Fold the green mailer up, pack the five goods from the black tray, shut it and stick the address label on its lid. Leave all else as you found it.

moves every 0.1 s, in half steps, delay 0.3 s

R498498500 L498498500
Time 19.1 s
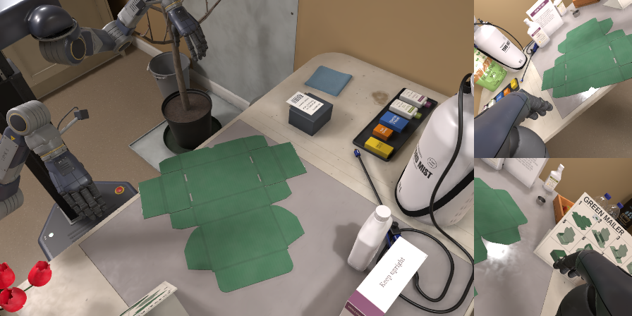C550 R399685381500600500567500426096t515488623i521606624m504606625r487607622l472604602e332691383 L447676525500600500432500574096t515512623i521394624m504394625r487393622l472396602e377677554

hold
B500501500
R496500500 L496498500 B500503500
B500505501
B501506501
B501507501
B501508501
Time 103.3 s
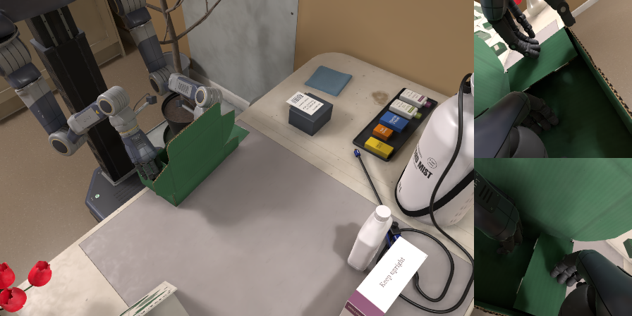C550 R421717432487598515564520426064t515507624i521587625m504585625r487588621l473586610e350709455 L453736448500600500546500589045t515484624i522424625m504424625r488421622l472420609e421707525

R506508486506502506500t500509500i500490500m500496500r500489500l500489500 Li499496501
R506506486506498504500t500508500i500495500m500497501r500495500l500494500 Lm500497501
R502506488504484504500t500503500i500498500m500499501r500497500l500495500 Lm500497501
R498504492502470502500t500499500m500502501l500497500
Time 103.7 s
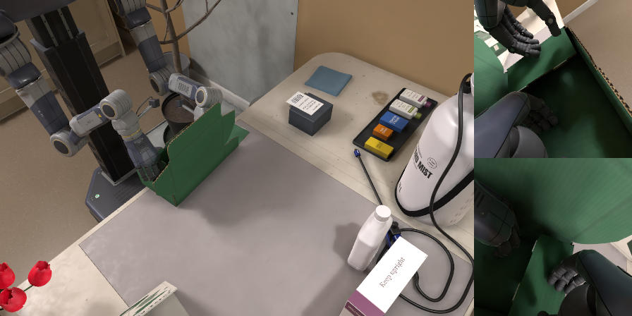C550 R423717430484597518563524427034t515521624i521571625m504569624r487572621l472578609e354707452 L453736448501600500546500589046t515484624i521423625m504423625r488421622l472420609e421707525

R496504492500464502500t500505499i500497500m500501501
R496504492500464502500t501512497i500494499m500499500
R496504492500464502500t501515496i500493498m500498500 Li500496500
R496504492502464500500t500497501i500504501m500502502 Li500495500m500499500
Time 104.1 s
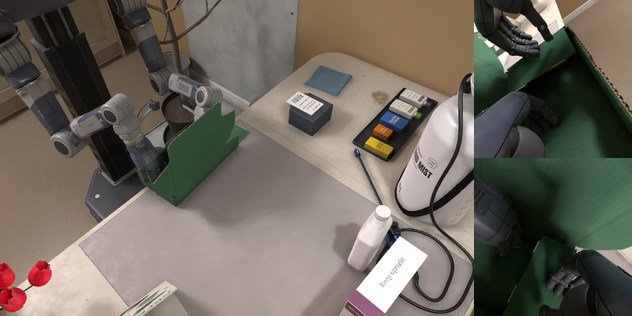C550 R424717427479596519571528435021t515527624i521564625m504563624r487566621l472569609e355706450 L453736448500600500546500589047t515484624i521423625m504421625r488421622l472420609e421707525

R496504494502462500500
R496504494500462502500i500510503m499506503 Lt501500500m500499501
R500504492500462502500i500509502m499506502
R502506492500464500500t500499500i500509502m499506502 Lm500500501
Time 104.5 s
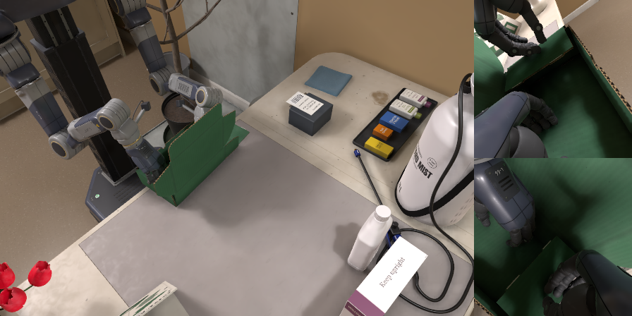C550 R424717426475596513586528458005t516539622i521558624m504560623r487565621l472567609e354705448 L453736448500600500546500589047t515484624i521423625m504421625r488421622l472420609e421707525

R502506494500464500500m500506502
R502506496500462500500i500508501m500506502 Li499495501
R504506494500462500500
R504506494500464502500
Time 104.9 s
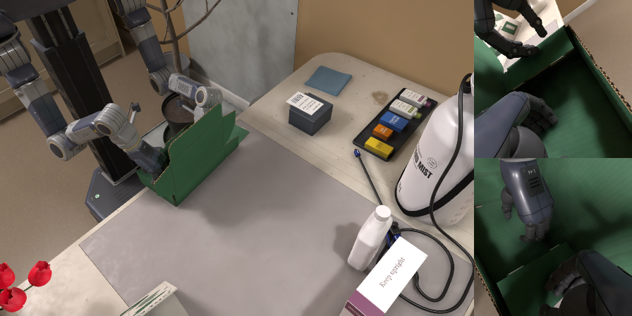C550 R424717424472596505594529484019t515529624i521562625m504563625r487565621l472567609e355704445 L453736448501600500546500589047t515484624i521423625m504421625r488421622l472420609e421707525

R502508494500464502500m500505502 Lm500500501
R500508494500462500500 Li500494501
R500508494500462500500i501504501m500505502
R502508496500462500500i501503501
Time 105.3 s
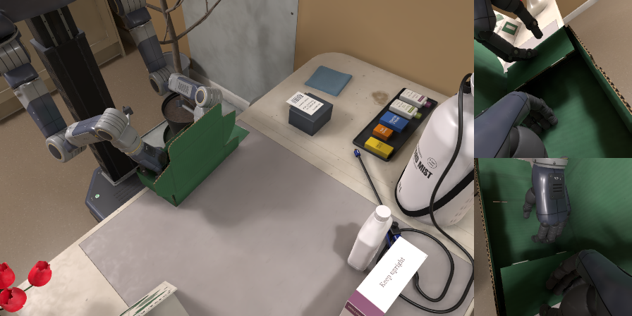C550 R424717423471596496595529511021t515529624i521566625m504565625r487565621l472567609e356702442 L453736448501600500546500589047t515484624i521423625m504422625r488421622l472420609e421707525

R504508496502464500500i501502501
R504508496502464500500i500501501 Lt499500500i500493501
R502508496502462498500i500500501
R502508496502462498500 Lm499501500
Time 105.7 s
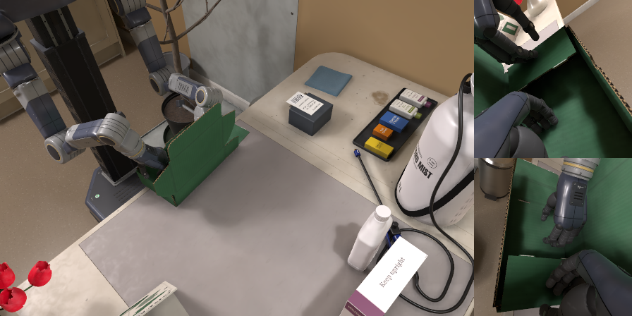C550 R425717422474596488588528538022t515529624i521568626m504564625r487565621l472567609e357700439 L453736448500600500546500589047t516484624i521423626m504422625r488421622l472420609e421707525

R502508496502464498500 Li500493500
R502508496504464498500i500500499
R502512494506470492500 Li500493500
R500518492508480484500i499500499m499502501
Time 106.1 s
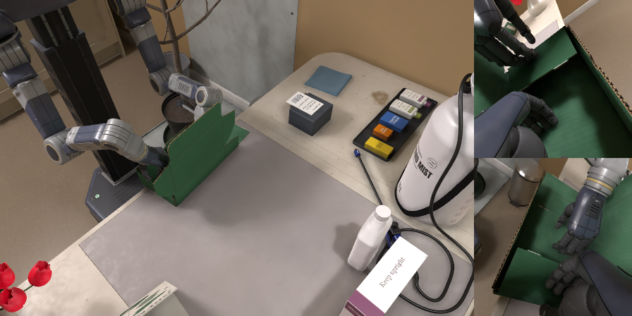C550 R426718421480597483575526561022t515529624i521566626m504566626r487565621l472567609e358698436 L453736448500600499546500589047t515484624i521423626m504422626r488421622l472420609e421707525

R498526492510488476500i499500500 Li500493500
R498534492512496472500i499500500m499502501
R498542492510500474500i500499500
R498548494504500478500 Lm501501501
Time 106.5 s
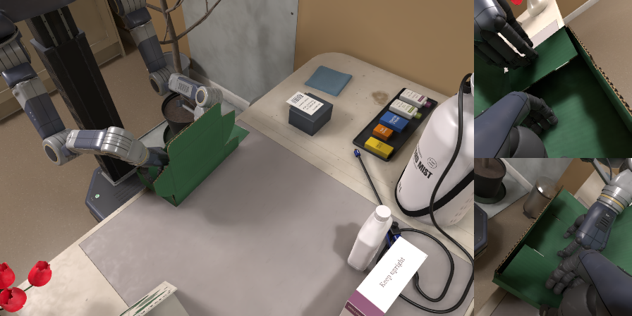C550 R427719420491598484561518577022t515529624i521566625m504566626r487565621l472567609e358697435 L453736448500600500546500589047t515484624i521423625m504422625r488421622l472420609e421707525

R498550498498500484500t500504499m501497499r500495500l500495500
R498550500492500488500t500508498i500496499m501495498 Lt500499500
R492542502492500490500 Li499496501
R488532504494500492500t501508498i500495499r500499500
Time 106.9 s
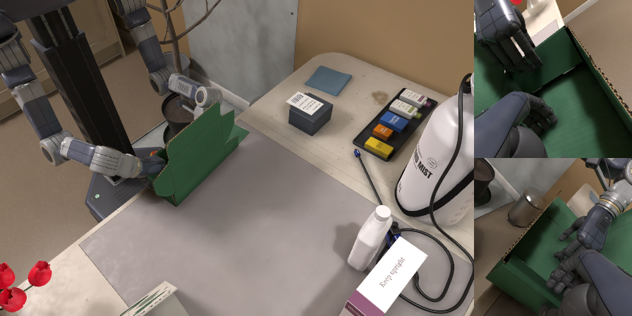C550 R428726419511599491561501580024t515528624i521566625m503568627r487565621l472567609e351702439 L453736448501600500546500589048t515485624i521421625m504422625r488421622l472420609e421707525

R488524502t502508498i500495499r501498499 Li499497501
Rt503510498i500493499
Li500498500
Li500499500
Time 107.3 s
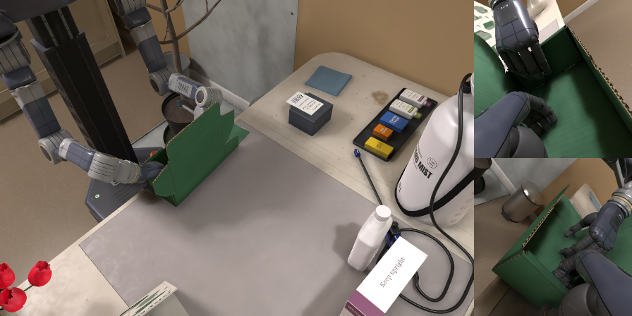C550 R428732419520597486560499580021t514530624i521566625m504565625r487563622l472562609e346706444 L453736448501600500546500589048t515484624i521420626m504422625r488421622l472420609e421707525

Rt503512497i500491498
Rt504514496i500490497m500496499 Li499500500
Rt504515496
Rt504516495i500489497m500495499 Li500501500
Rt504517495
Ri500488497r500496499 Li500501500
Rt505519494i499487496 Li500502500
Lm499500500
R490514496508502496500t505521493i499486496m500494498 Li500503500
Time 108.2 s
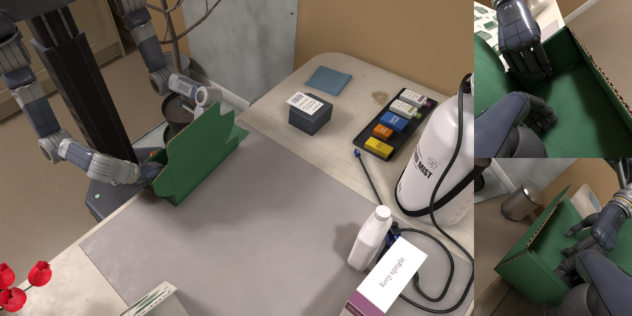C550 R428733419521597486560499580020t514531624i521567625m504566625r488563622l472562609e346707445 L453736448501600499546500589048t515485624i521420625m504423625r488421622l472420609e421707525

R486512494518502490500
R486510492522500488500t506522492i500485496m500493498r501494498 Lm500499500
R488510492520500488500t507522492i500483495 Li500504500
R490510494506502498500t507522492i500482494m501491497r501492497l500498500
R490512498492504510500
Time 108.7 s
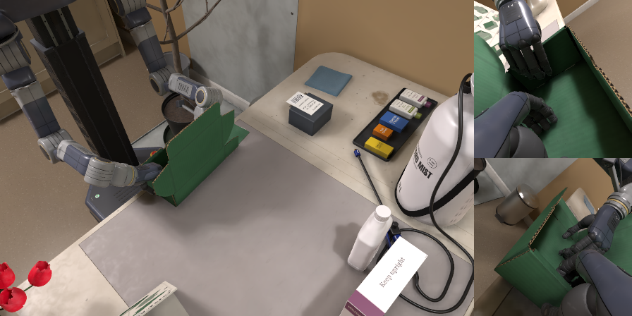C550 R427733419526596492560491580019t514532623i520567625m503566626r487565622l472562609e345707445 L453736448501600500546500589048t515485624i521420625m504423625r488421622l472420609e421707525

R492512500486502514500t507522491i500481493m501489496l500496499 Li499505500
R492514500486502514500
R492514500492502510500t507523490i499481493l501496499 Li499506500
Rt507524490l500498500
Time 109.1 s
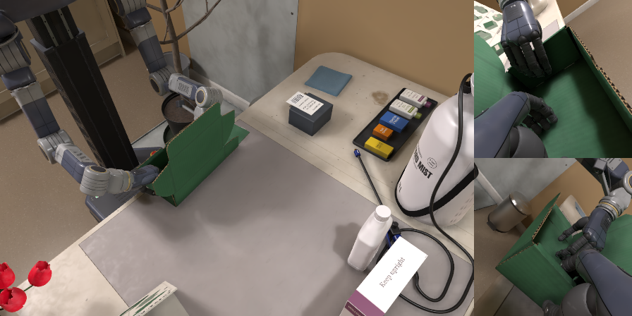C550 R427733418529596496559485579015t514536623i521565625m504565625r487564622l472563610e345707445 L453736448500600500546500589048t515485624i521420625m504423625r488421622l472420609e421707525

R490514498t507526489i499482494 Li500507500
Rt507527488i500482494m500492498r500494498l500498500 Lt500498501
Rt507527487i500481493
Rm500491497r500498500l501496499 Li500505500
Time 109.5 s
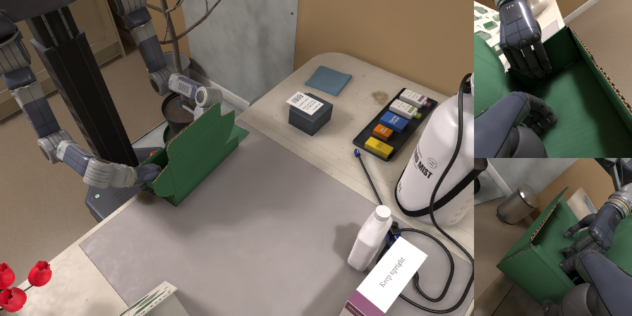C550 R427733418525596489560493580012t515536623i520563624m504563625r488562621l472560609e345707445 L453736448500600500546500589048t515485624i521420625m504422625r488421622l472420609e421707525

R494510502504502500500
R494508500512502496500
R492506498516502492500t505524489i498483494r501496499l501496499
R494504498518502490500 Lt500497499
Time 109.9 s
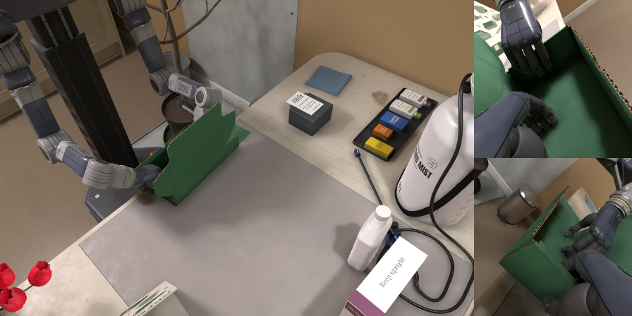C550 R426734418524596489560494580004t516541622i522559624m504560624r487560620l472560609e345707445 L453736448501600500546500589047t515485625i521423626m504422625r488421622l472420609e421707524

R494504498510502496500
R496506498496502504500
R496508498486502510500 L500516508
R496510498484504514500
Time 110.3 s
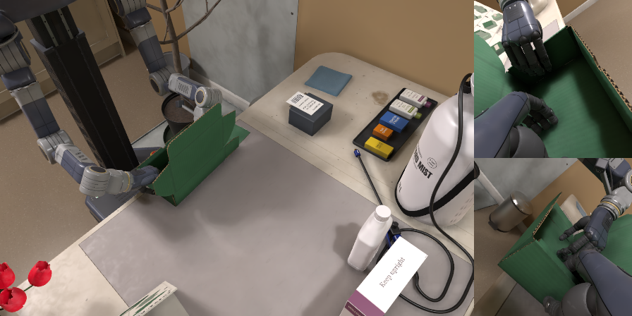C550 R426733418530595499559482579004t515540622i520558624m503559624r488560621l472561609e345707445 L453736447501600500546499589047t515485625i521422626m504422625r488421622l472420609e421707524

R496510496488504510500 Lt501500500
hold
Rt505523489m501491496r500495498l501496499 Lt501501500
Li500505499
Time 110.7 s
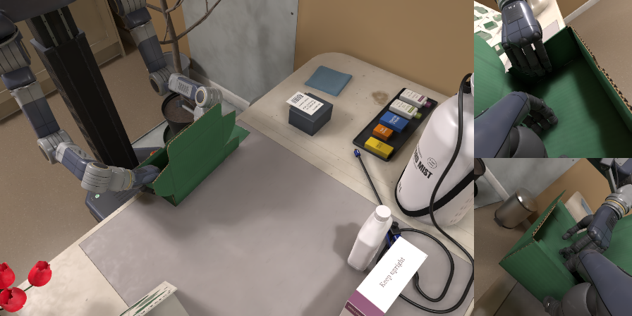C550 R426733418525596492559491580003t516541622i520559625m503559625r488560621l472560609e345707444 L453736448500600499546500589045t515482624i521422626m504422625r488421622l472420609e421707525

hold
R496508494494504494500t504517493i500488495m501492496r500496499 Lt501502500
R500504496486506482500t503512496i500490496m501494497r500497499
R506500496480506472500t503508497i500492497
R510498496478506468500t502506498i500494498m500496498 Lt501502500
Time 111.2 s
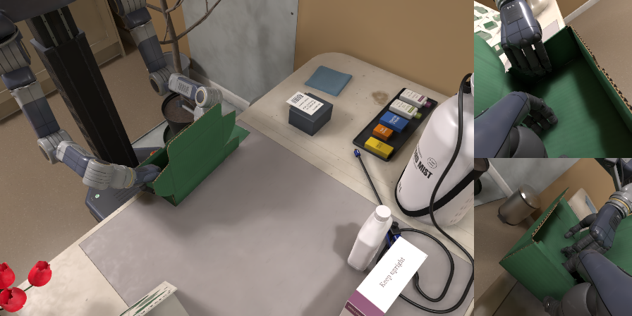C550 R426733418525596489559494580004t516541622i520559625m504559625r487560621l472559609e345707444 L453736448501600500546500589045t515483624i521422625m504422625r488421622l472420609e421707525

R510498496480506468500t500506498r501498499 Li500504500
R506500494480506468500t498506498i500496499m500498499l501497499 Lt501502501
R504504494480504468500t496507498i500498499
R502506494482504472500t496507498i500499500r500499500
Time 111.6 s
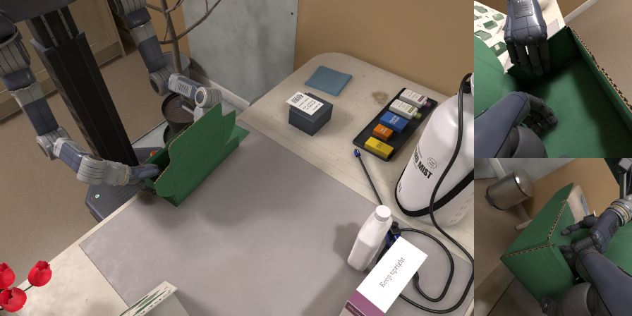C550 R428733417542587476560493580005t519538623i520557624m505558624r487559621l473559609e340711452 L453736447501600500546500589045t515484624i520423625m504423625r488421622l472420609e421707524

R502510494486504480500t497506498m500499500l501497499 Li501502501
R502514494492504490500t498507498m500498500 Lt501503501m501500501
R502520494l500497499 Lt501503500i501501501
R502528494498502496500r500498499l500498499 Lt500503500
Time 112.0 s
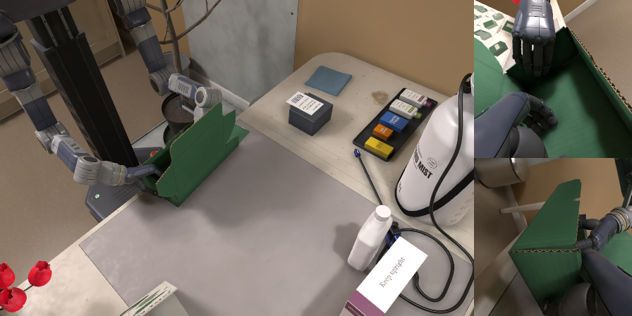C550 R430733416558573465559491580006t516537623i521557624m505558624r488559621l473560609e334713461 L453736447501600500546499589045t515483624i520424625m504422625r488421622l472420609e421707525

R502530494t500509497i500497499r500499500l499500500
Lt500501500
Rl499500500 Lt500499500i502501500m499501500
Rr500499500 L498516506506502500500t500498500
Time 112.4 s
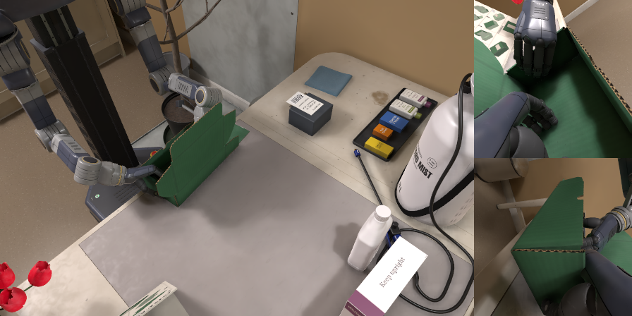C550 R430734416559571463560491579006t515537623i521557624m505558624r488559621l474560609e333713463 L454736448501600499545500589048t516486625i520423626m504422626r488421622l472420609e421707525

Lm499501499
Rt500504499i500499500m500499500r500499500 L498516504
Rt500499500i500501500m500501500r500500499l500500501 Lt500498499
Rt500498500i500502500m500502500r500502500l500502500 Li501501499
Rt500497500i500503500m500503500r500503500l500503500 Lt500498499
Rt500496500i500504500m500504500r500504500l500504499 Li501500500m501499500
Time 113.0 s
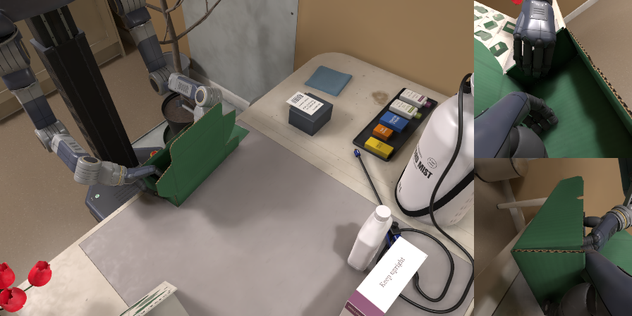C550 R430734416559572463561491579006t515537623i521558625m505559625r488560622l473561609e333713463 L453736448501600500546500589047t515485625i521423626m503423625r488421622l472420609e421707525

Rt500495500i500505500m500505500r500505500l500506500 Lt500500501
Rt500495501i500505501l499505500 Lm501499501
Rt500496501i500504501m500503501
Rt500497501
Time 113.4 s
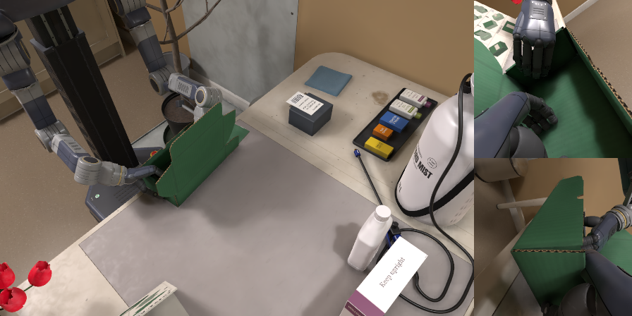C550 R430734416559572463561491579014t515533623i521561624m505562625r488564621l474565609e333713463 L453736448501600500546500589046t515484624i521423625m504423625r488421622l472420609e421707525

Lt500501500
R500510496498496500500i500501500
R500488500502494506500 Lm499500500
R498460504504494510500 Lt500501500i500500501
R490436512508496518500 Li500499501m499499501
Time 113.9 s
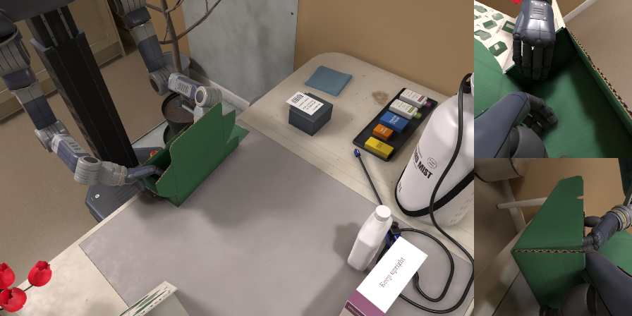C550 R430734416559572463561491579023t515528624i521566625m505566626r488567621l473569609e333713463 L453736448501600500546499589046t515483625i521423625m504422625r488421622l472420609e421707524

R480428514512500524500 Lt499500500
R476428512516504524500 Li500497501
R476442502520512518500
R480462490522524508500 Li500497501m500498501
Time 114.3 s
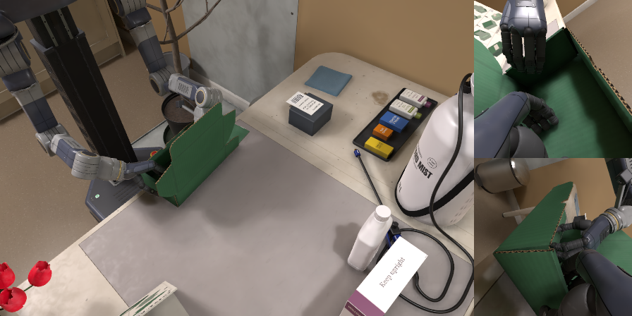C550 R429726417552579468559494581024t515528625i521566625m505566626r488567621l473569609e336712457 L453736448501600500546499589046t516485624i522424625m504423625r488421622l472420609e421707524

R482478484522530502500
R484486482522532498500 Lt499499500i499496500m501498500
R486488480520532496500
R486488480520532496500 Li499496500
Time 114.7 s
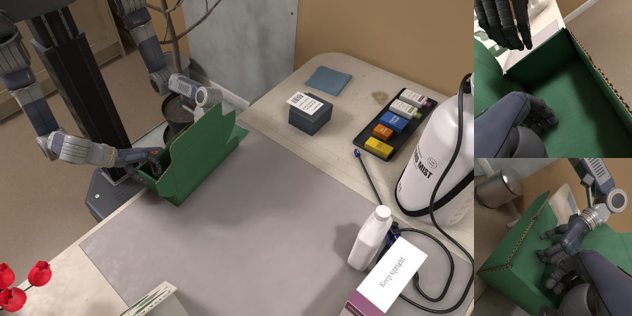C550 R423714417539589476567490573024t515528625i521566625m505566626r488567621l473569609e341710450 L453736448501600500546500589046t515485624i521424625m503423625r488421622l472420609e421707525

R486488478520532498500 Li500496501
R486488478518532498500
R486488478518532496500 Lt501500500i500495501
R486490480520532496500
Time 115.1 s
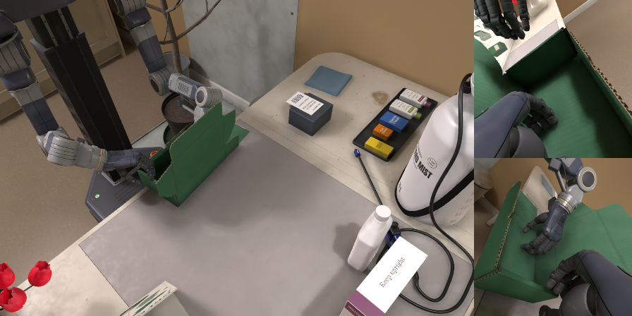C550 R420711413536592482582478552024t515528625i521566625m505566626r488567621l473569609e339711452 L453736448501600500546500589046t515484624i521423625m504422625r488421622l472420609e421707525

R486490480520532496500 Lm500500501
R486488482518532498500
R488488480518532498500
R490490478518532496500
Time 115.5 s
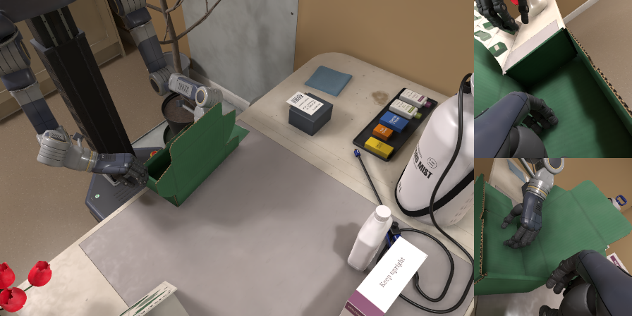C550 R417709409534593487592470527024t515528625i521566625m505566626r488567621l473569609e338711454 L453736448501600500546500589047t515484624i521423625m504421625r488421622l472420609e421707525

R496492476518532494500 Li500494500
R502492474518532494500 Lm499500500
R516494470516532492500
R534498464512532488500 Li499494501
